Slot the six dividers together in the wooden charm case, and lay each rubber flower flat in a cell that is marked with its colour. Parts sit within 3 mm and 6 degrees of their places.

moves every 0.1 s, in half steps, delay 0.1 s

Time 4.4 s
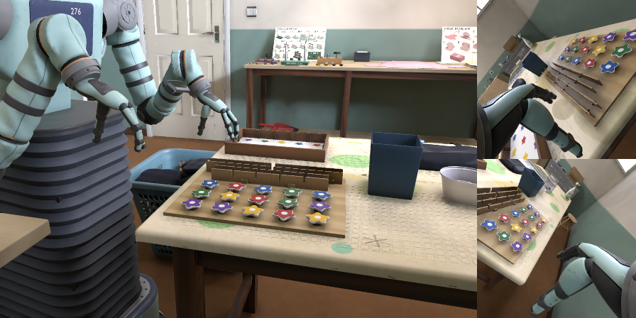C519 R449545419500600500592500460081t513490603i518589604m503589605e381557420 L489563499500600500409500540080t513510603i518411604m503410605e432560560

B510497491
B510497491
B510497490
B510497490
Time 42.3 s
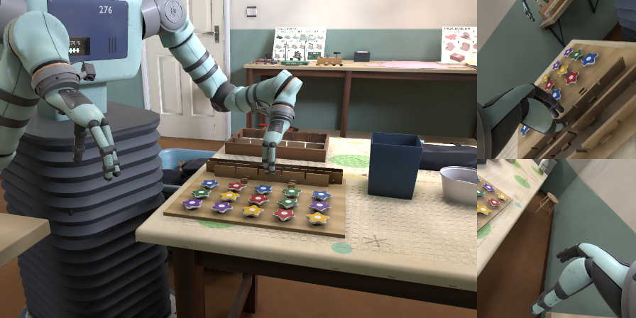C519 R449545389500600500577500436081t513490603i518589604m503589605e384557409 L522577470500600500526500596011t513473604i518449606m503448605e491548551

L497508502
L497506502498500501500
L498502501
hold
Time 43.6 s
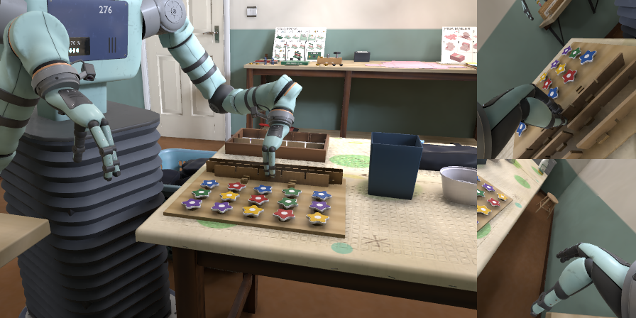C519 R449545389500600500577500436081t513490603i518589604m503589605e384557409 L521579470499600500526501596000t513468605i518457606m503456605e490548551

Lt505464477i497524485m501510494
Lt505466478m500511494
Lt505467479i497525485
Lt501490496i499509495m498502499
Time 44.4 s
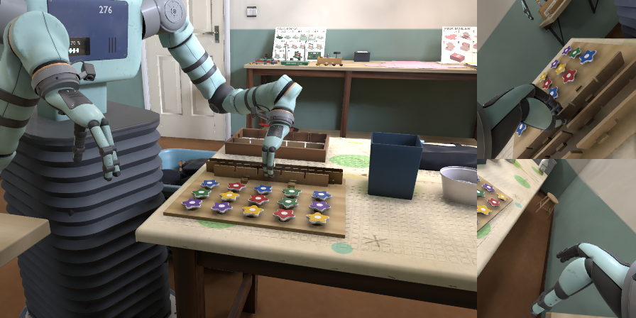C519 R449545389500600500577500436081t513490603i518589604m503589605e384557409 L521579470499600500526501596005t513470606i517449606m505455605e490548551

Lt500497499i501505499
Li501506500m502501500
Lt501496498m502501500
Lt501495498
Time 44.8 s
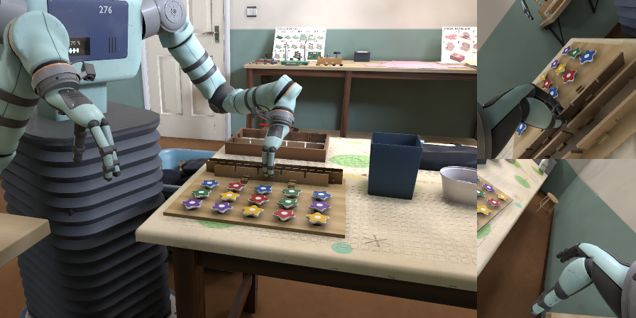C519 R449545389500600500577500436081t513490603i518589604m503589605e384557409 L522579470499600500526501596002t513469605i518453606m506456605e490548551

Lt501494497
Lt500493497m500502499
Lt501491496m500503498
Lt501489495m499503497
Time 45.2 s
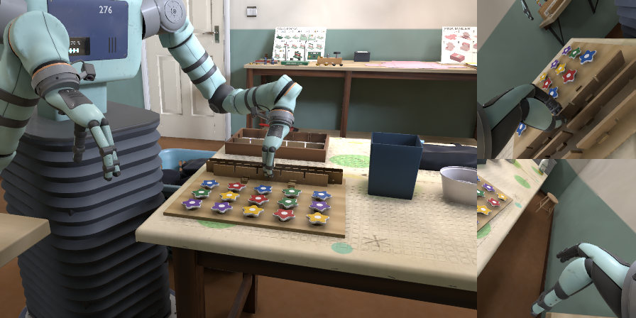C519 R449545389500600500577500436081t513490603i518589604m503589605e384557409 L522579470499600500526501596000t513467604i518454606m507455605e490548551

Lt500490497i500504498m497505496
Lt500490498i499506497m497507495
Li499507496m497509494
Lt500490498i499509495m498510494
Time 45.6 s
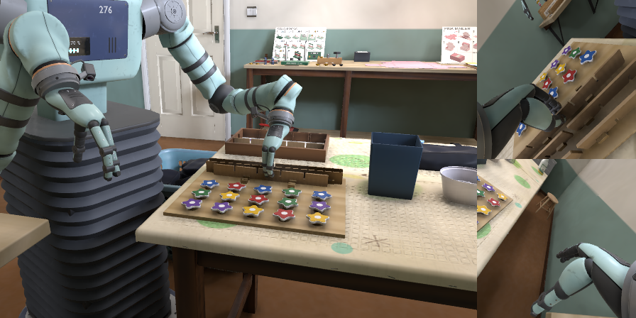C519 R449545389500600500577500436081t513490603i518589604m503589605e384557409 L521579470499600500526501596000t513466604i518455605m506455603e490548551

Lt500489497i499510495m499511495
Lt501487496m501510496
hold
hold
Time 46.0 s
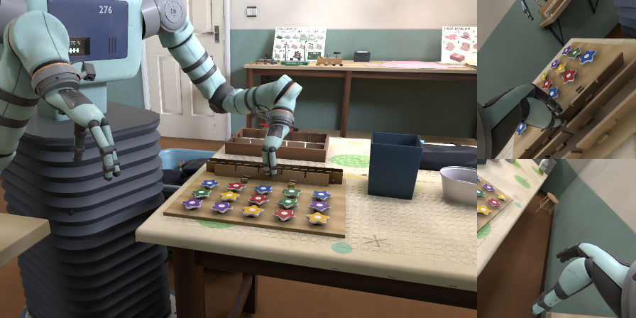C519 R449545389500600500577500436081t513490603i518589604m503589605e384557409 L521579470499600500526501596000t511468605i516458603m502458603e490548551

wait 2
L498494501
L498490501
L498484501
L497480499
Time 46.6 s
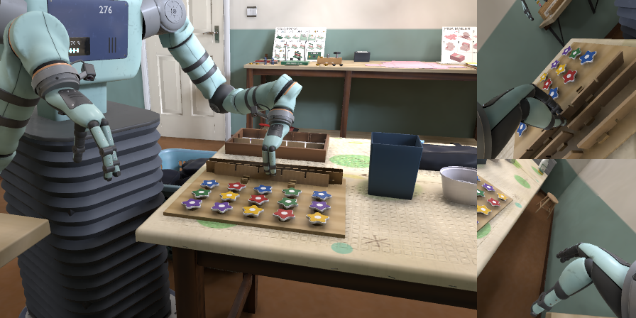C519 R449545389500600500577500436081t513490603i518589604m503589605e384557409 L521578470499600500526501596000t511469605i516458603m502458603e491548551

L497474499
L497466499e511494498
L499462498t500495498i502498502m502496502
L501462502t500492495i503498502m502493502
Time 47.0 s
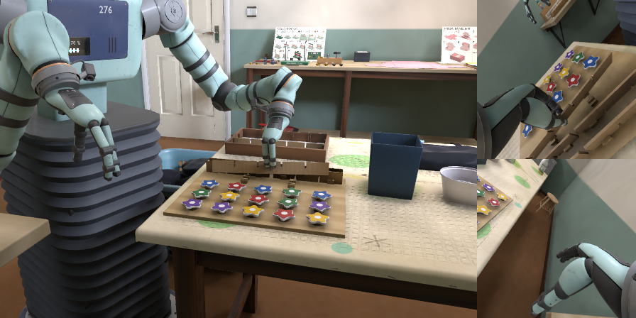C519 R449545389500600500577500436081t513490603i518589604m503589605e384557409 L521573470499600500526501596000t512469606i516458603m503460603e492546551

L501468513t500491494m503491503
L505476529t501490493i502501501m503494501
L508486551502500499500t502490493i500504499m501500499
L510494566503500498500t502492498i498507498m498507497
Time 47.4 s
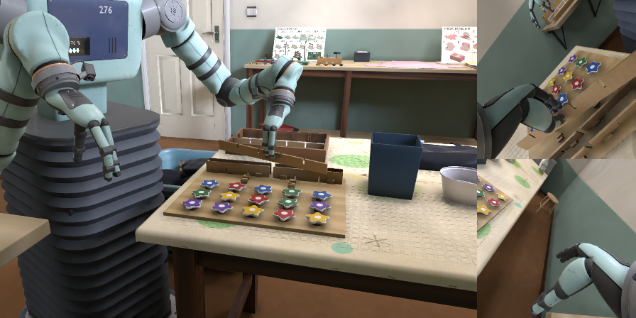C519 R449545389500600500577500436081t513490603i518589604m503589605e384557409 L523566475499600500526500596000t512463601i520453606m506449606e495542557

L511500572e480488546
L511502572504500500500
L511500572t502492497m500504498
L510498570504502500500t502491497
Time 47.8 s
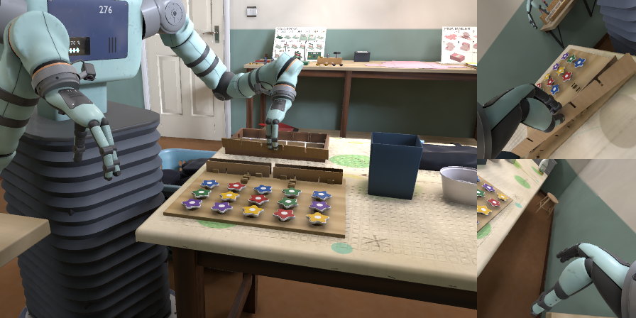C519 R449545390500600500577500436081t513490603i518589604m503589605e384557409 L525567488500600502526498596000t512463602i519454606m504451605e491540566

L510496570505502497500e481484539
L509496571505500497500
L509498571504500500500
L509500571504500500500
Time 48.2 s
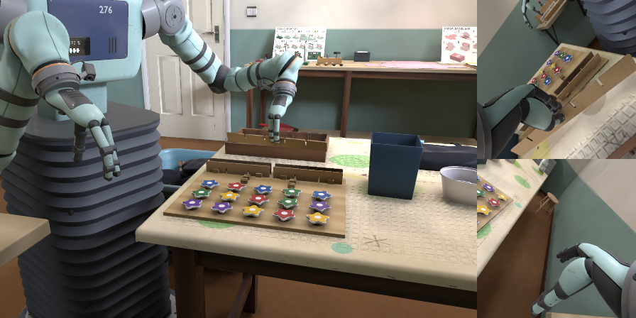C519 R449545389500600500577500436081t513490603i518589604m503589605e384557409 L528567506502600505527495596000t512463602i519453606m504451605e485534577

L510500570504500500500e481486527
L512498569504500500500
L511498567505502497500
L511498567
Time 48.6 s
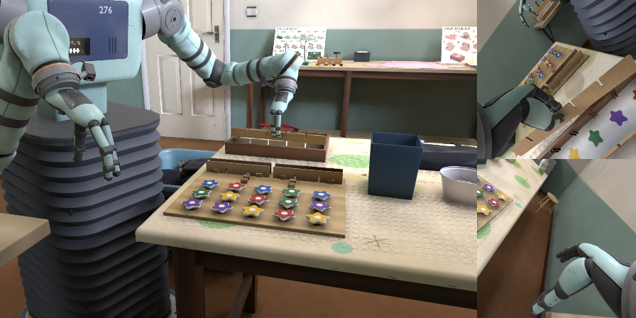C519 R449545389500600500577500436081t513490603i518589604m503589605e384557409 L531567522502600507527493596000t512463602i519453606m504451605e481531584

L510498570504500500500
L509498571504500500500e485486518
L509504568503500498500
L509510564503500498500
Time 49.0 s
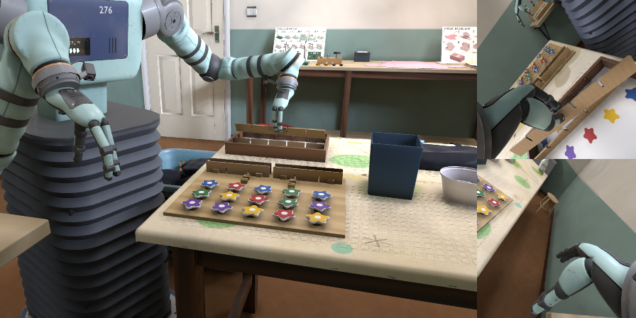C519 R449545390500600500577500436081t513490603i518589604m503589605e384557409 L534568538503600509527490596000t512463602i519453606m504451605e477528588

L508510551
L507510533
L503504514
L499498503
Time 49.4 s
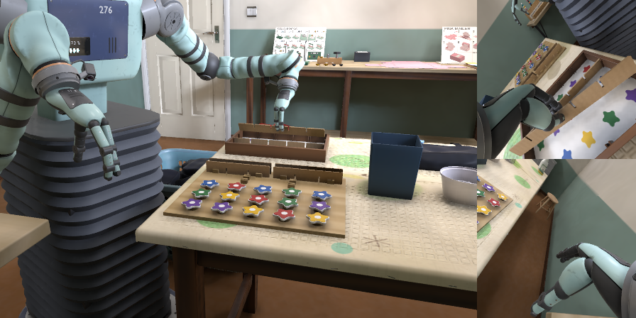C519 R449545390500600500577500436081t513490603i518589604m503589605e384557409 L536571548503599510527489596000t512463602i519453606m504451605e476527589

hold
hold
hold
L499496503495500503500t502494497i498512495m499504498
L500494504489498504500t504481490i497521490m500509496
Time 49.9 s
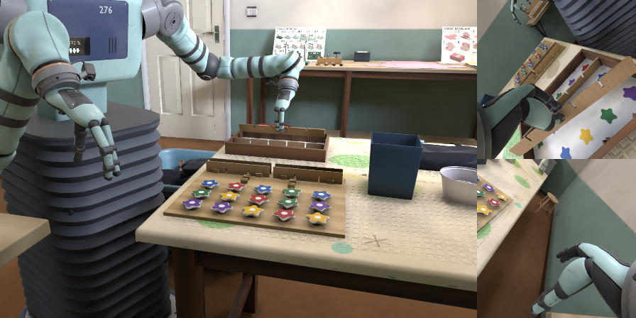C519 R449545389500600500577500436081t513490603i518589604m503589605e384557409 L536570548503599510528490596000t512463602i519453606m504451605e476527589

L500494504484498504500t506471482i497527485m500513494
L499496505484498504500i497525486
L499496505484498504500t507471481m500512493
L500496504484498504500t508471482m501513493
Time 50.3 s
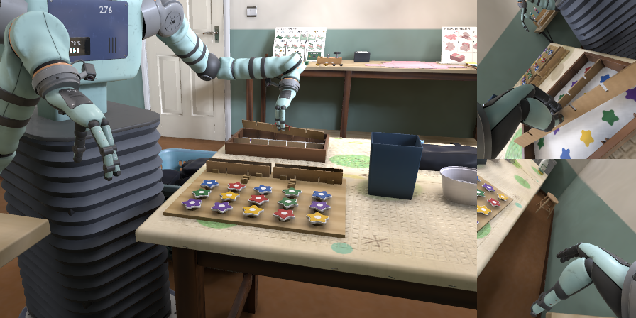C519 R449545390500600500577500436081t513490603i518589604m503589605e384557409 L536570549499600498526502596000t510462602i518456606m503451606e475528589

L500496504484498504500t508472482
L500496504487498505500
L499496503492500502500
Li497521487m499515491
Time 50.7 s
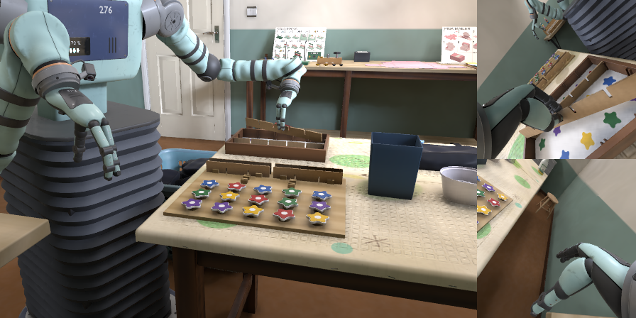C519 R449545390500600500577500436081t513490603i518589604m503589605e384557409 L536570549496599488525512596000t509461601i518458605m505450606e476528588

L497496499500500500500
Lt511473483i498520489m500516491
hold
hold
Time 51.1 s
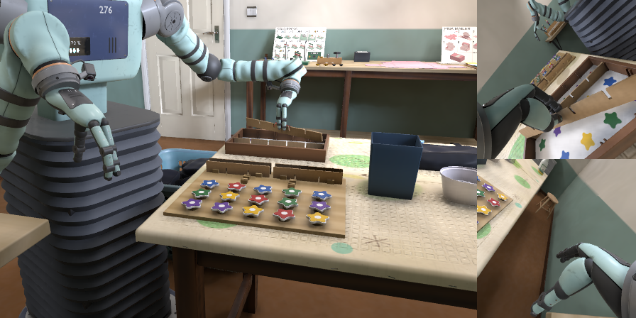C519 R449545389500600500577500436081t513490603i518589604m503589605e384557409 L536570549495599487525514596000t508461601i518457605m501450606e476528588

Li498522487
hold
hold
hold
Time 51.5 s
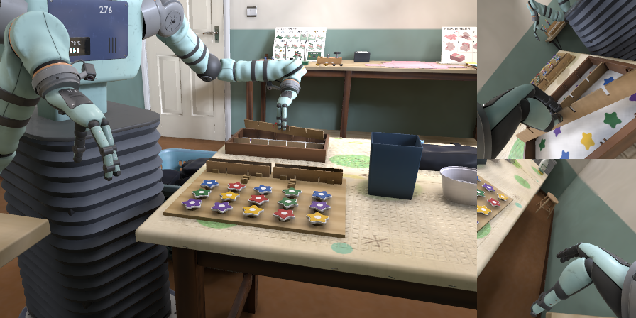C519 R449545390500600500577500436081t513490603i518589604m503589605e384557409 L536570549495599487525514596000t509462601i518457605m502450606e476528588

hold
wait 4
Lt512472482m503516491
hold
hold
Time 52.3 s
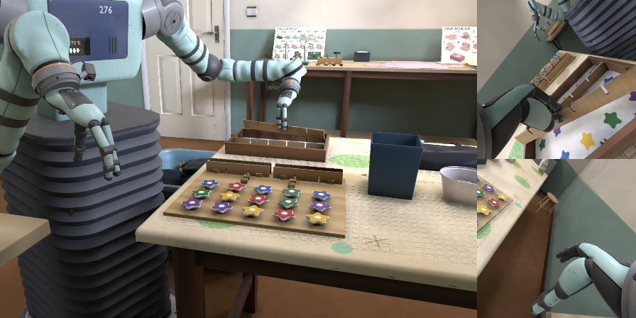C519 R449545390500600500577500436081t513490603i518589604m503589605e384557409 L536570549495599487525514596000t509462602i518456605m500451605e476528588

hold
hold
hold
L498496501496500500500
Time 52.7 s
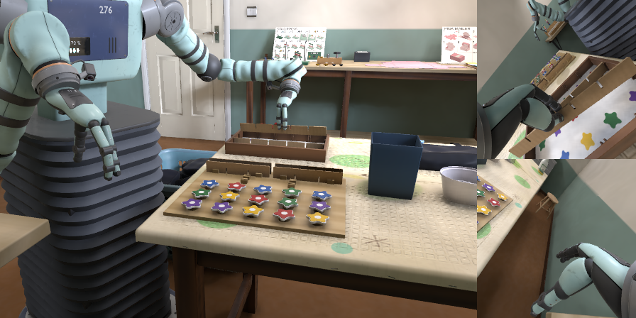C519 R449545390500600500577500436081t513490603i518589604m503589605e384557409 L536570549495599487525514596000t510462602i518456606m500452605e476528588

L497496502490498503500
L497498502489498504500
L497498502490498503500
L497498502490498503500
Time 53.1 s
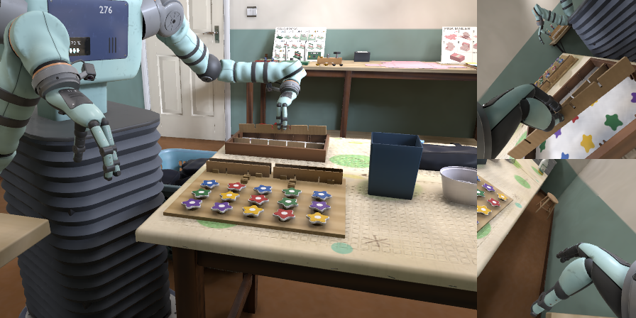C519 R449545390500600500577500436081t513490603i518589604m503589605e384557409 L536570550493598480523521595000t511462602i518456606m500452605e476528588

L498496501489498504500t508472482i498524486m504513492
L498496501490498503500
L498498501490498503500
L498498501489498504500
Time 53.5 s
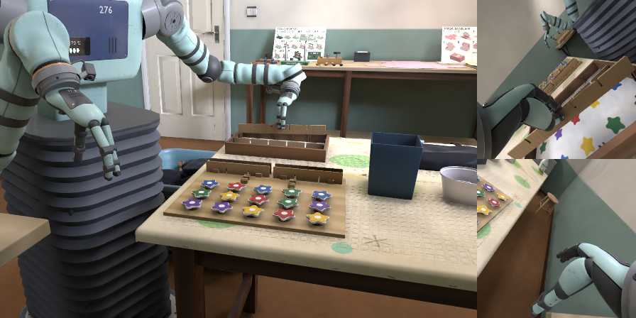C519 R449545390500600500577500436081t513490603i518589604m503589605e384557409 L536570550490595472521530593000t513462602i517456606m505452605e477529587

L497496502490498503500
L497496502490498503500
L498496501490500503500
L498496501495500503500
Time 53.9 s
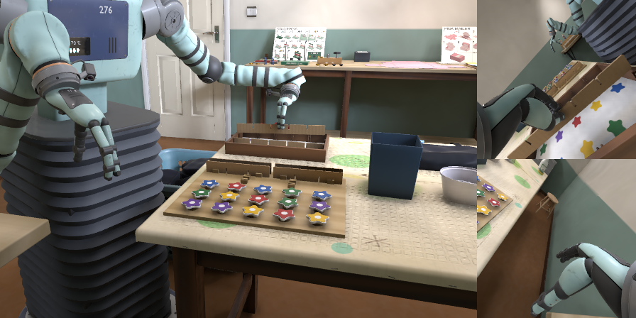C519 R449545390500600500577500436081t513490603i518589604m503589605e384557409 L536570550488593464519538591000t514462602i517456606m506452605e477529587

hold
hold
Lt504473483m499512493
hold
hold
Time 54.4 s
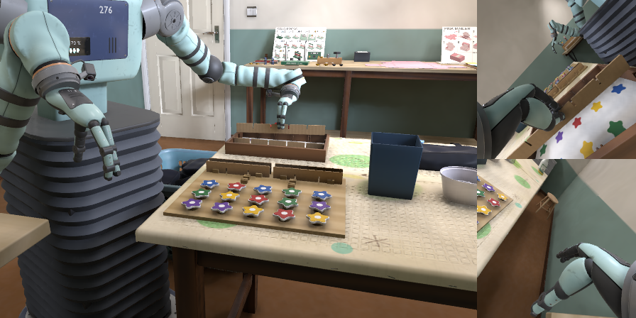C519 R449545389500600500577500436081t513490603i518589604m503589605e384557409 L536570550487592464519538590000t514462602i517456606m507453605e477529587

hold
hold
hold
hold
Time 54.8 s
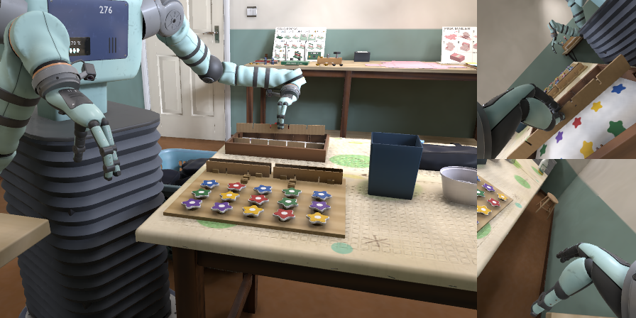C519 R449545390500600500577500436081t513490603i518589604m503589605e384557409 L536570550487592464519538591000t514462602i517456605m507452605e478529587

Lt503473483i498523487
hold
L499498498
L499500498500502500500
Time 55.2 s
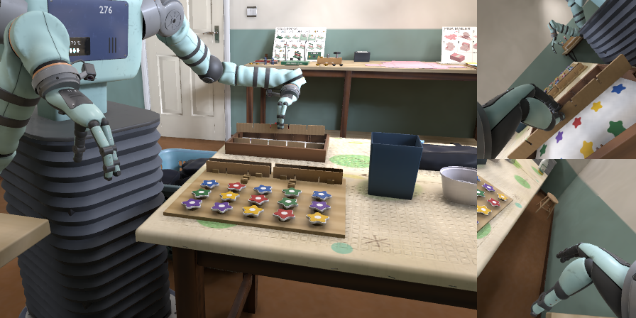C519 R449545390500600500577500436081t513490603i518589604m503589605e384557409 L536570550487592464519538591000t514461602i518456605m507452605e478529587

L501500497498504501500
L502498496498506501500
L503498498500506500500
L503500498500504500500
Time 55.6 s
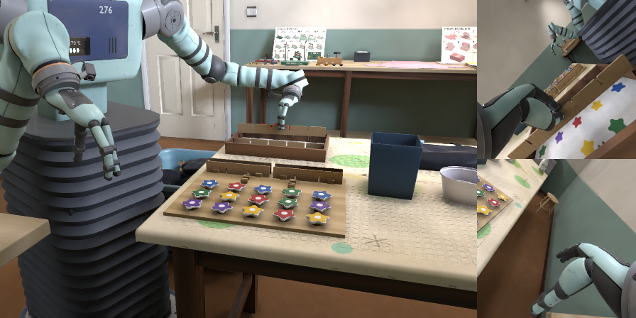C519 R449545390500600500577500436081t513490603i518589604m503589605e384557409 L537571549485592463522539589000t514461602i518456605m507452605e480529585

L501502497500502500500
L497500499499502498500t503473483i497522488m497513492
L496500500
L497500502500500496500
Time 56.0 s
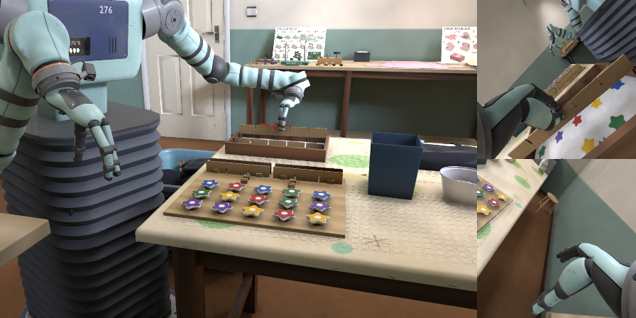C519 R449545390500600500577500436081t513490603i518589604m503589605e384557409 L537572549485592463523540589000t514461602i518457605m508452605e481529585

L497500502
L498498504
hold
L500496504m496515492
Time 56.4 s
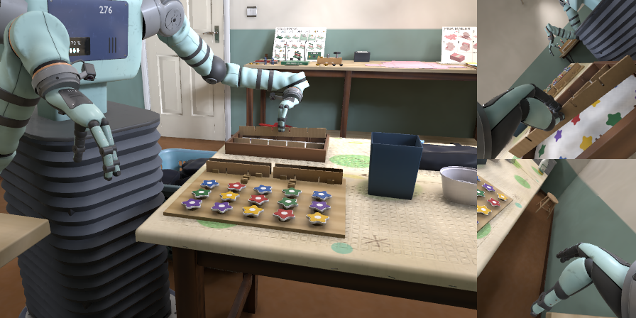C519 R449545390500600500577500436081t513490603i518589604m503589605e384557409 L537572550487592463524539589000t513461602i518457605m508452605e481529585

L500496504
L500496504
L499496503499500498500
L497496499i497521488m500513492
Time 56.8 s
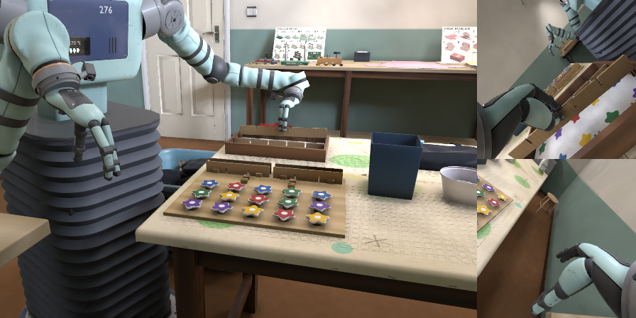C519 R449545390500600500577500436081t513490603i518589604m503589605e384557409 L538572551487592463524540589000t512461602i518456606m504452605e481529585

L495498496
L496498493499500498500
hold
L496496498
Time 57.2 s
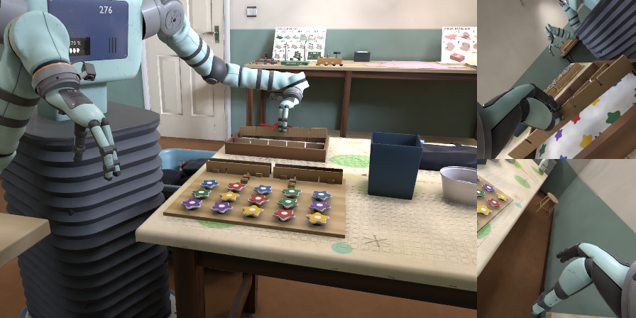C519 R449545389500600500577500436081t513490603i518589604m503589605e384557409 L538572550488592462524540588000t512461602i518456605m504452605e481530585

hold
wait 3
L498494501501498502500
L500494500502498503500
L500492500502498503500
